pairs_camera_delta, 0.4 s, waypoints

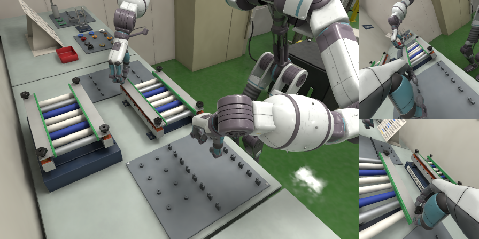R -263 -194 1153, 0 76 66, -38 61 -70, 23, tips 21 35 153, 33 78 155, 9 80 154. L 84 88 810, 0 75 66, 54 56 -64, 24, tips 24 -27 133, 25 -89 135, 9 -54 92. Base. Camera 723, 0 -76 -66

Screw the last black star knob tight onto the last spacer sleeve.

R: position x=+0 y=-3 z=-1 rotation rx=+0.0 ry=+0.2 rz=+0.2 grip=-14 thumb thumb_x=+3 thumb_y=+15 thumb_z=-5 index index_x=-1 index_y=-8 index_z=-3 middle middle_x=-1 middle_y=-10 middle_z=-4 | L: position x=+0 y=+0 z=+0 grip=+1 thumb thumb_x=+0 thumb_y=+0 thumb_z=+0 index index_x=+0 index_y=-1 index_z=+0 middle middle_x=+0 middle_y=+0 middle_z=+0 | base forward=+0 left=+0 turn_left=+0.0
